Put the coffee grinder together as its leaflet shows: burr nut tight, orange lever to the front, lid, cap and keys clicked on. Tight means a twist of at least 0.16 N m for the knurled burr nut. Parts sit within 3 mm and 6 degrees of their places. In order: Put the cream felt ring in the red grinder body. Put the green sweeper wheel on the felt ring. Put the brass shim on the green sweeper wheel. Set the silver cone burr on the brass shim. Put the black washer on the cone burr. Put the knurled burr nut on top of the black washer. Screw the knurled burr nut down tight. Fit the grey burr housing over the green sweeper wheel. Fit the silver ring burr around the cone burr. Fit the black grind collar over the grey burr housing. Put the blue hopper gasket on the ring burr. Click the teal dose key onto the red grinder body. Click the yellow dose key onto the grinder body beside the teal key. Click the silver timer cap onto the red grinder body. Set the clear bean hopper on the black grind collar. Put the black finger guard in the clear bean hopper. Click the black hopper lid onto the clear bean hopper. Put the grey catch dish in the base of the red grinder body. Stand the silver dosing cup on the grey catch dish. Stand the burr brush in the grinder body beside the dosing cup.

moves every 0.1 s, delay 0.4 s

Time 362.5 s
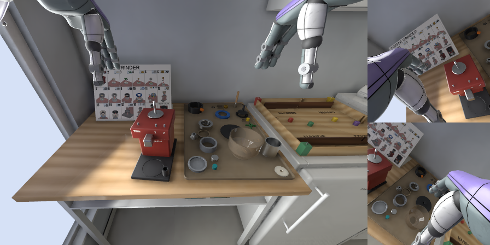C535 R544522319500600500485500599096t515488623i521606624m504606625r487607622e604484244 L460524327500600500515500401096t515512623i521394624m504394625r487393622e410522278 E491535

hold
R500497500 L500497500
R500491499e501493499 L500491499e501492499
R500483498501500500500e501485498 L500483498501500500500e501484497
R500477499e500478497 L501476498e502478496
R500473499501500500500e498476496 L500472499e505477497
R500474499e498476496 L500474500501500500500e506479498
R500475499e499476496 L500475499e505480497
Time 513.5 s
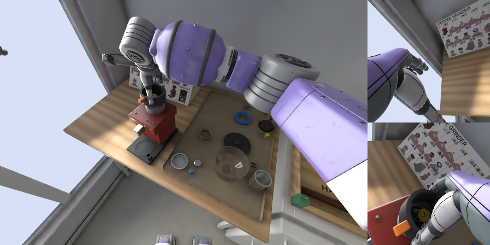C551 R472587352500600490497510599088t515493625i524597626m507597626r490543556e544546307 L389544322500600509498509400096t515512623i521394624m504394625r487393622e374525225 E501551

R500504499504500500500e503500500
R500505501e501501500
R500506502
R500506501t499519503m500492500
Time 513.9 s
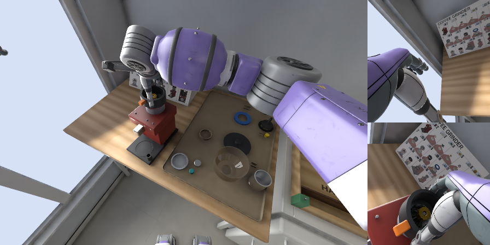C551 R472588351500600497497503600088t515493625i524597626m507597626r490543556e546547307 L389544322500600509498509400096t515512623i521394624m504394625r487393622e374525225 E501551

R500505500
R500505500
R501506500
R501506499
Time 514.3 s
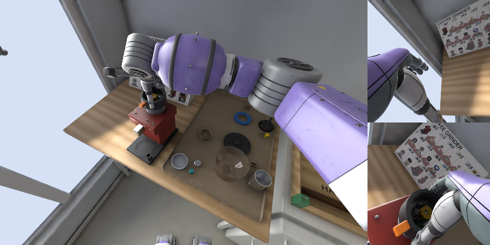C551 R472591351500600500497500600089t515493625i524596626m507597626r490543556e547547307 L389544322500600509498509400096t515512623i521394624m504394625r487393622e374525225 E501551

R501506499
R500506500
R500506500
R500505500
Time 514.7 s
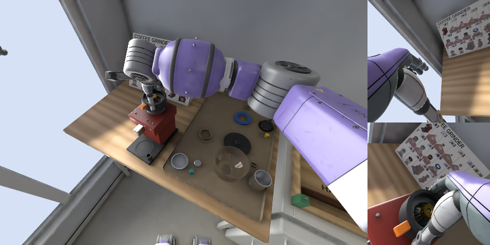C551 R472593351500600500497500600088t514493624i524597626m507597626r490543556e547548306 L389544322500600509498509400096t515512623i521394624m504394625r487393622e374525225 E501551

R500505500
R500506500
R501506500
R501506500
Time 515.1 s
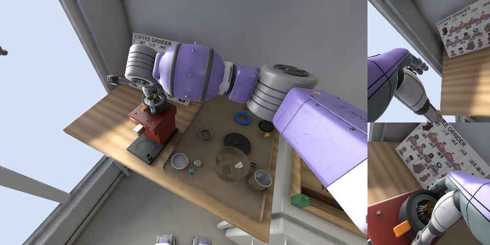C551 R472596351500600500497500600088t514493624i524597626m507597626r490543556e547550306 L389544322500600509498509400096t515512623i521394624m504394625r487393622e374525225 E501551

R501505500t501518503i498485501
hold
R501502500500500500500
hold
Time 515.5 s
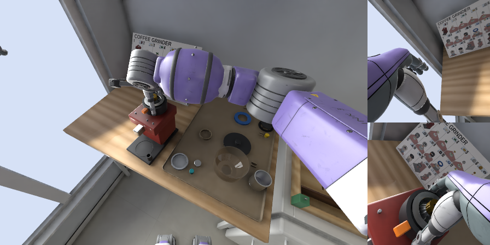C551 R472598351500600500497500600088t514493624i524597626m507597626r490543556e547551306 L389544322500600509498509400096t515512623i521394624m504394625r487393622e374525225 E501551

R501502500
R500500500500500500500 L500498500
hold
hold
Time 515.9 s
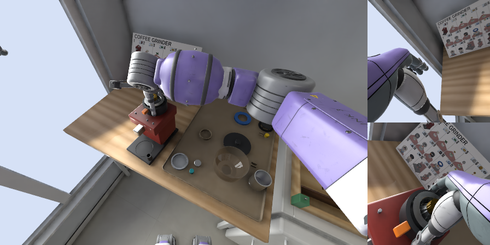C551 R472599351500600501497499600088t515493624i524596625m507597626r490543556e547552306 L389544322500600509498509400096t515512623i521394624m504394625r487393622e374525225 E501551

hold
R500500500500500500500
hold
hold
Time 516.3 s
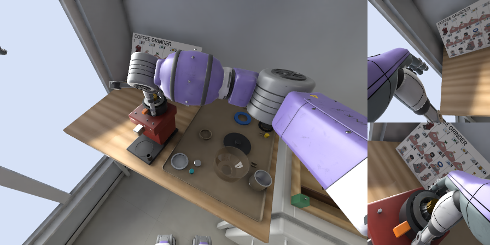C551 R472599351500600502497498600088t515493624i524596625m506597626r490543556e547552306 L389544322500600509498509400096t515512623i521394624m504394625r487393622e374525225 E501551

hold
R500501500499500500500t501513502i498490501m500495500 L500500499
R501502500499501500500t500504501i500497500m500498500
R500502500499500500500t500499500i500501500m500501500
Rt500498500i500501500m500501500
Rt500499499i500502500m500502500
R500500500t500499500i500502500m500502500
R500492500i500503500m500504500
R502482501t500501501i500501501m500501500
